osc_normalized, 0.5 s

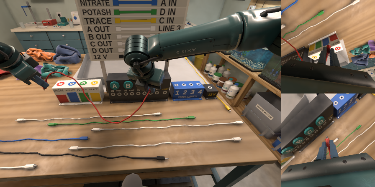R 504 -64 1006, 43 -25 -87, -49 -87 0, 12. L 524 342 1033, 43 -6 -90, 59 78 23, 12. Base. Camera 115 -4 1296, 78 -4 -62, -6 -100 0

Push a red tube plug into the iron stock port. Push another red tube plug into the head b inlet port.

[0.171, 0.493, -0.210, -0.003, -0.005, 0.444, 1.00, 0.329, 0.165, -0.010, -0.372, -0.293, 0.280, 1.00, 0.000, 0.000, 0.000]
